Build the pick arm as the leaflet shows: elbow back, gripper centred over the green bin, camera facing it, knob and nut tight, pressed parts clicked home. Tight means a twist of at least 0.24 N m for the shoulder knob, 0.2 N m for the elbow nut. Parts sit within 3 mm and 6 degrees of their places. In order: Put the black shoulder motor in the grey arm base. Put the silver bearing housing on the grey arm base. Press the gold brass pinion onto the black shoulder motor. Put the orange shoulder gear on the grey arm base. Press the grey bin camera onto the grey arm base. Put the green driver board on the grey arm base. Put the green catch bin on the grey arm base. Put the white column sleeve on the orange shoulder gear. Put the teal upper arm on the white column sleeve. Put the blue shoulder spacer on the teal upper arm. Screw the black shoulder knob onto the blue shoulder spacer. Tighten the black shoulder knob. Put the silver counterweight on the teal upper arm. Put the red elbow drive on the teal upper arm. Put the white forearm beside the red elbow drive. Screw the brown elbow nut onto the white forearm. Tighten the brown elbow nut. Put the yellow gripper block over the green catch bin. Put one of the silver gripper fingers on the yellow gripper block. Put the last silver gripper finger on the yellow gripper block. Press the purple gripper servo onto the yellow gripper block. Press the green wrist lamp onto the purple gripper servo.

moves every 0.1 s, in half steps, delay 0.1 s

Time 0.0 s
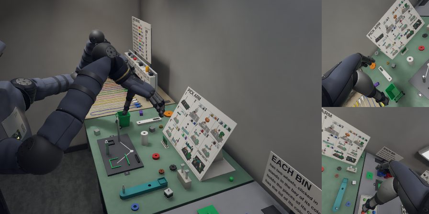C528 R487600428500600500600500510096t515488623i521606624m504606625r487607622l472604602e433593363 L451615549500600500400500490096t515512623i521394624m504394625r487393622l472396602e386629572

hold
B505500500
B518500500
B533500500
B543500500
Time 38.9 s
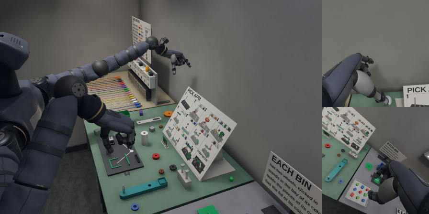C528 R473608390500600500593500537023t514521624i515574625m506543574r490540566l479539559e429611324 L536615578543585470424517438071t515512623i515395624m506457575r490460566l479461560e424608559

L538492479508492498500
L525492486508494498500
L516494490506496499500
hold
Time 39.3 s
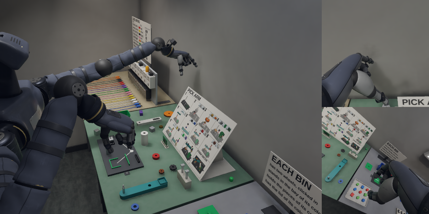C528 R473608390500600500593500537023t514521624i515574625m506543574r490540566l479539559e429611323 L542613575545586477427521435071t515512623i515395624m506457575r490460566l479461560e429605552

hold
hold
hold
L500500500
hold
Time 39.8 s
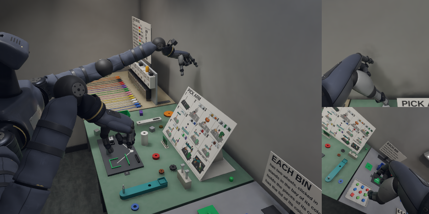C528 R473608390500600500593500537023t514521624i515574625m506543574r490540566l479539559e429611323 L542613575545586477427521435071t515512623i515395624m506457575r490460566l479461560e429605552

L500506500t500495502i500510502
L498530499t500488502i500517502
L496560499t500489501
L498588500t500488500i500504500
L502602501t500497500i500499500
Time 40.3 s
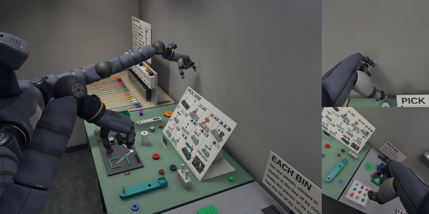C528 R473608390500600500593500537023t514521624i515574625m506543574r490540566l479539559e429611323 L542622574545586477427521435052t515501625i515411626m506457575r490460566l479461560e426614557

L504602501t500489501i501513500m500500498r500500499l500500499e487552513
L504598499t500497500i500503500m500500499r500501500l500501500e490546509
L502600501t500485500i501512500m500500499r500500499l500500499e495546503
L503604503t500502499i500494499m500500501r500500501l500500501e495546497
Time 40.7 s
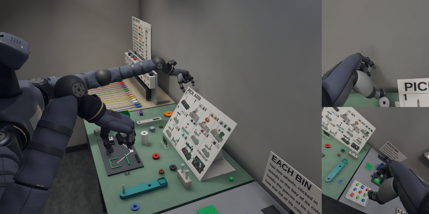C528 R473608390500600500593500537023t514521624i515574625m506543574r490540566l479539559e429611324 L543645575545586477427521435041t515493625i515416626m506457573r490460566l479461559e424625558

L502604501500498500500e501544494
L501602496
L499598496
L498590499
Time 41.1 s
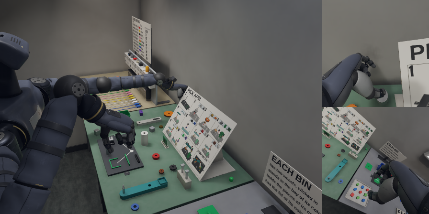C528 R473608390500600500593500537023t514521624i515574625m506543574r490540566l479539559e429611324 L543668575545586477427521435045t515494624i515412625m506457574r490460567l479461560e424635556

L498572500
L498554500
L498528500
hold
